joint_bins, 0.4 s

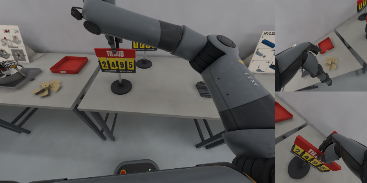R joints 97 31 -61 91 62 -99 80, 603 72 267, 3 0 -100, 100 -9 3, 6, tips 17 36 124, 25 58 125, 6 58 125, -14 43 56. L joints 27 94 22 91 91 -101 10, 470 522 372, 0 0 -100, -100 0 0, 96, tips 17 13 122, 29 -106 123, 6 -107 125, -18 -107 121. Torso joints 562. Base. Camera 129 -6 466, 67 -5 -74, -8 -100 0

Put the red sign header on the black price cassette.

127 129 128 130 128 128 129 0 128 128 128 128 128 128 128 128 128 128 128 128 128 128 128 128 128 128 128 255 128 128 128 128 128 128 128 128 128 128 128 128 128 128 128 128
